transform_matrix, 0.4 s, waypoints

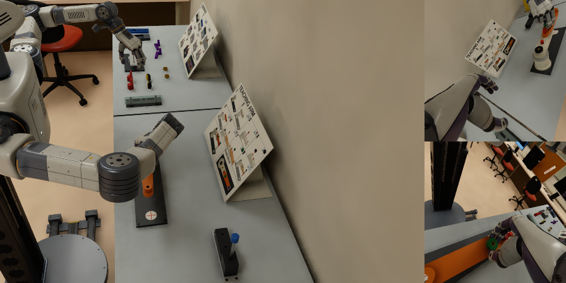R 446 -38 171, 0 -1 -100, -63 78 -1, 19, tips 13 29 124, 24 64 125, 7 62 125, -9 40 60, -21 40 54. L 422 410 305, 0 0 -100, -82 58 0, 65, tips 15 -7 125, 24 -87 126, 7 -87 126, -10 -41 66, -22 -39 60. Base. Camera 430 -1038 1119, 18 73 -65, 98 -20 6
right matrix: -0.775 -0.632 0.001 0.446 -0.632 0.775 -0.012 -0.038 0.007 -0.010 -1.000 0.171; gripper: 0.019; thumb: 0.013 0.029 0.124; index: 0.024 0.064 0.125; middle: 0.007 0.062 0.125; ring: -0.009 0.040 0.060; little: -0.021 0.040 0.054
left matrix: -0.575 -0.818 -0.001 0.422 -0.818 0.575 -0.002 0.410 0.003 -0.001 -1.000 0.305; gripper: 0.065; thumb: 0.015 -0.007 0.125; index: 0.024 -0.087 0.126; middle: 0.007 -0.087 0.126; ring: -0.010 -0.041 0.066; little: -0.022 -0.039 0.060
base: 0.000 0.000 0.000

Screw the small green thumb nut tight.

right matrix: -1.000 0.025 -0.005 0.444 0.025 1.000 -0.002 -0.039 0.004 -0.002 -1.000 0.170; gripper: 0.004; thumb: 0.018 0.045 0.119; index: 0.023 0.056 0.123; middle: 0.006 0.055 0.122; ring: -0.010 0.041 0.057; little: -0.021 0.040 0.053
left matrix: -0.575 -0.818 -0.001 0.421 -0.818 0.575 -0.002 0.410 0.002 0.000 -1.000 0.305; middle: 0.007 -0.087 0.125; ring: -0.010 -0.041 0.065; little: -0.021 -0.039 0.059
